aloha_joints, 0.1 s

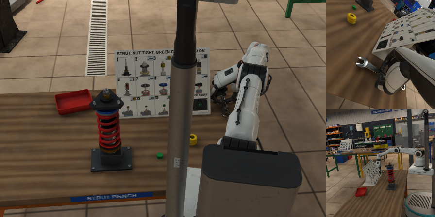R joints 9 77 35 4 98 -147, 760 8 709, 1 -3 -100, -17 99 -3, 3, tips 24 49 154, 25 84 156, 9 62 96, -15 58 85, -31 57 77. Torso joints 465. Base. Camera -742 116 1861, 77 9 -63, 13 -99 2
[0.149, 1.345, 0.617, 0.065, 1.706, -2.572, 0.02, 0.024, 0.049, 0.154, 0.025, 0.084, 0.156, 0.009, 0.062, 0.096, -0.015, 0.058, 0.085, -0.031, 0.057, 0.077, 0.465, 0.000, 0.000, 0.000]

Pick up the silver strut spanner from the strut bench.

[0.155, 1.320, 0.629, 0.059, 1.724, -2.579, 0.00, 0.024, 0.051, 0.153, 0.025, 0.081, 0.155, 0.009, 0.062, 0.096, -0.014, 0.058, 0.086, -0.030, 0.057, 0.077, 0.465, 0.000, 0.000, 0.000]
